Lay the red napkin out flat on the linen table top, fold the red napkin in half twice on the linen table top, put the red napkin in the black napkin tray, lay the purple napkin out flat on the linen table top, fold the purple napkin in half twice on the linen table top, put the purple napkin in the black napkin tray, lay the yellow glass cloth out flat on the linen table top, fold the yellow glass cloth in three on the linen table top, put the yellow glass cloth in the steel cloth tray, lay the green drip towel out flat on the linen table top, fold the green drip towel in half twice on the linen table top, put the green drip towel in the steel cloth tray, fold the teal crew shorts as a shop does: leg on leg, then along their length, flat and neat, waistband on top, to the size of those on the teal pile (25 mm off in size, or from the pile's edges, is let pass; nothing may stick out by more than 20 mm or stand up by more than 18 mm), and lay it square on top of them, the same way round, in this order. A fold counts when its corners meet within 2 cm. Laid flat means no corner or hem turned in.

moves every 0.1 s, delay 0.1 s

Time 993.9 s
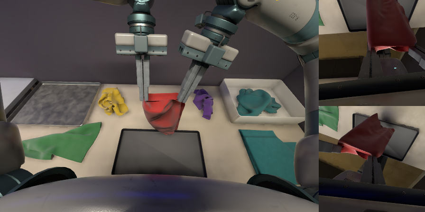C556 R516574308470591471595532501002e615543328 L487573307499583444600505504002e405506330

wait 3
R500499492499501499500 L498500492500499501500
R500500483498502499500 L497500483499497502500
R500501472496504498500 L496500472498494505500e497492495
R500505466495506497500 L495503466497491506500
R501516475495505497500 L496513475497492506500
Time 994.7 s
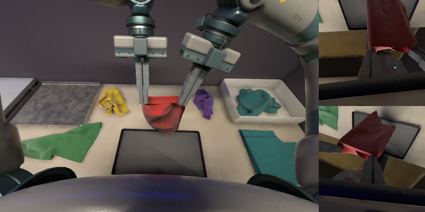C556 R516574303470590470595531498002e615542327 L486573303499582443600506507003e404505329

R501527490e505516498 L496526490
R501536507 L497535506e504520511
R502538518499501499500 L498538517
R502533527 L499533526
R503527533 L499528532
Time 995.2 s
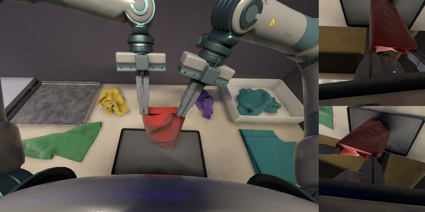C556 R516584300470589467595530493002e617548327 L486582300499580440598511514003e405508331

R503522538 L499522538
R502519542 L498519541
R502518543 L498518543e510515509
R502517544 L498518543502501501500
R503518543 L498517542
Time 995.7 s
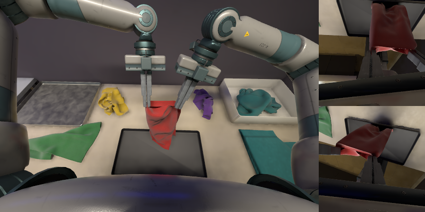C556 R516594315469589466595530492002e617557326 L487592315500580440598511514003e407517336

R504518543 L499518542503501500500
R503518543 L498518541503502500500
R503519543 L498519541503502500500
R503521542502499498500e489507506 L498521540503503499500e515517509
R504523541504499498500 L498524540504503498500
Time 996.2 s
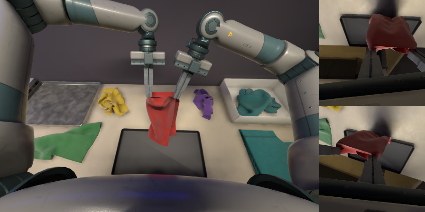C556 R517601333469589466595530492002e615562327 L487599333499582442599509512003e411523339

R504526540505498498500 L498527539505504497500
R503528539506498498500 L498528538506504496500
R503529538507497498500 L498529537506504495500
R503529538507497498500 L498529538506504495500
R503529538508497498500 L498530538508505496500e512519506
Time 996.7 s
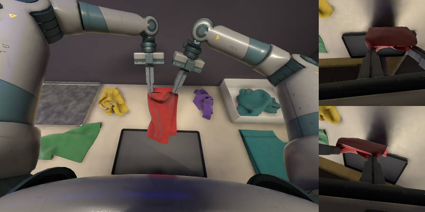C556 R517611349471591471596529496002e610566329 L487610349502585447600503508003e415531342

R503528539508496498500 L498529539509505496500
R503528540509496498500 L498529540510505496500
R504527541510495498500 L498528540510504496500
R503527541510495497500 L498527541511505495500
R503525542509494497500 L499526541512506495500e511516503
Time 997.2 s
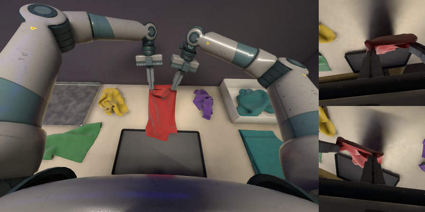C556 R518623365473594479596529505002e605569331 L488622365505590456600495501003e419539344

R503524542509493497500e478503510 L499525542513508494500
R503523542508493497500 L499523541513509494500
R503519536508494497500 L499519536511508495500
R503514529506495497500 L499515528509506496500
R503509518505497498500 L499509517506504498500
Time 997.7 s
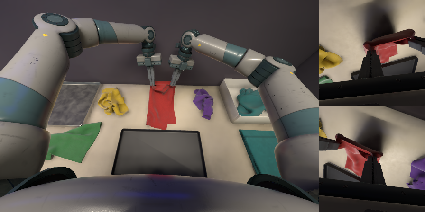C556 R518632382477596487595525517002e598570334 L488631382509595470599488489002e422544345

R502504509 L499504508504502499500
hold
hold
hold
R500491494498501500500 L498491494498499501500
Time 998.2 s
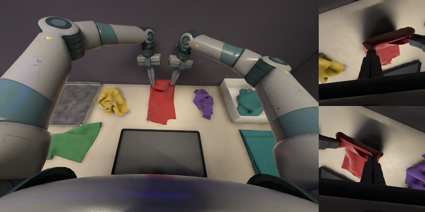C556 R519634387478597490595523520002e596570335 L488634387510596475598486485002e423546345

R500480487496503500500 L498480487496497502500
R499465478493505500500 L498464477493495504500e500480498
R499454470491506501500 L498452469491494505500
R499446465490506501500 L497444465490493506500
R499443464489507502500 L498441465489492507500
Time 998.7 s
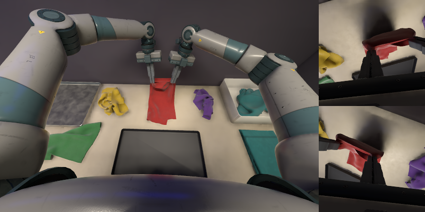C556 R518624381477596486596525514002e598566334 L488625381508595470599488490002e421540344

R499441465489507502500 L498440465488492507500e502470495
R499440466489507501500 L498439465488492507500
R500439468490505501500 L497438466490494505500
R501439470492503500500 L497437467493496504500e497468491
R500439473494501500500 L496437468494498503500
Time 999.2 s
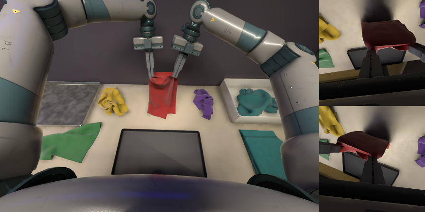C556 R518601368472593475596529501002e603557334 L488601367505590457600496502002e420527342

R499440474495501499500 L496439469495499503500
R499446473495502499500e499466500 L496445473495500503500e500473492
R499455472494504498500e504462496 L497454478495503502500
R500470474495509498500 L499470486497509500500
R502484478496514498500 L501484494499515497500
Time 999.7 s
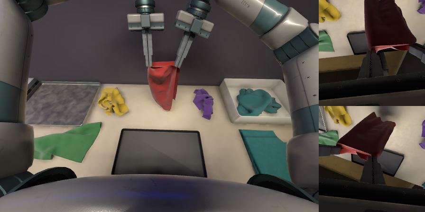C556 R517578357471591469596529496002e604544333 L487577356503587452600499503002e418514337

R504494482497518498500 L504494500500520495500
R505498484497519498500 L507499504501522494500
R506499485498520498500 L511501506501523494500e525507507
R507500485498520498500 L513501508501523494500
R508500486498520498500 L515501509502523493500
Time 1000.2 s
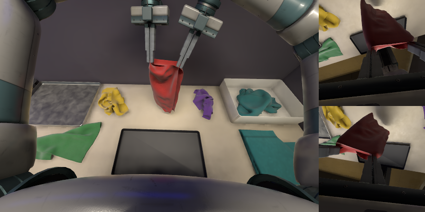C556 R519574349466590473593526473002e612540329 L490573356496587451597492478002e423515339

R509500487498520498500 L516501509502523493500
R509500488498520498500 L518501510502522493500
R509499489498521498500 L519501509502522494500
R509500489498521498500 L520501508502522493500e533500500
R509500489498520498500 L520501507502523493500e533495498
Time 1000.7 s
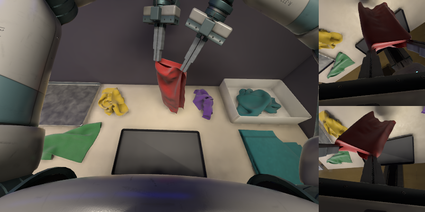C556 R522574344462591481582523447002e621539323 L497574361490589455584484448002e434518341

R509500490498521498500 L521501506502523494500
R508500491499521497500 L522500505502522495500
R509500491499522497500 L525501504502522496500e539498496
R509501491500523497500 L529501504502522496500e544495493
R510501492501524497500 L535501503503523496500
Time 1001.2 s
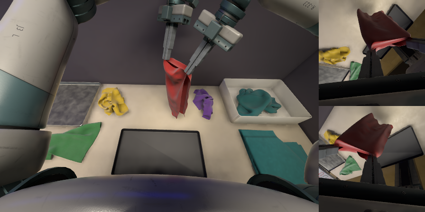C556 R526574341460591491563520425002e628536317 L506575364484591461561478424002e447516340

R510502491501524496500 L539501503503523496500
R510501492501523496500 L540502502502523496500
R510502493501523496500 L539502503502522496500
R509503495501523497500 L537504502502522496500e550509487
R508504495501523497500 L534504501502523496500
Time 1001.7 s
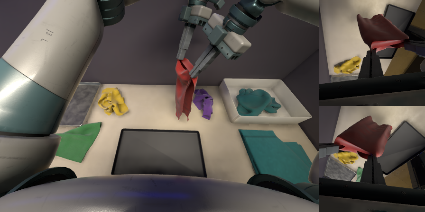C556 R531575338464593506536519409002e633532311 L522576366477593470532478408002e467517337

R507504496501523496500 L528505501502523496500
R506505496501523496500 L521506501502522497500
R500512497501518498500 L510513501502518498500
R494520498501513500500 L499520501502513500500
R487528499500507503500 L489527501502507502500
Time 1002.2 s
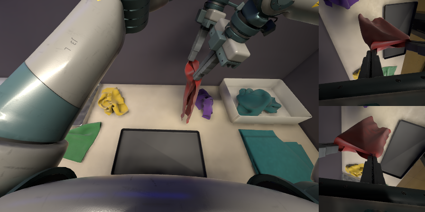C556 R534578337473595517506520402002e633529310 L533578367473594479501478402002e480519333

R481532500500503505500e498521508 L481532501501504505500e492513508
R473533499500500508500 L473532500501502508500
R467529499500499511500 L467530500501501510500
R462526499500499512500 L462527500501501512500
R459524499501498512500 L460525500500501512500
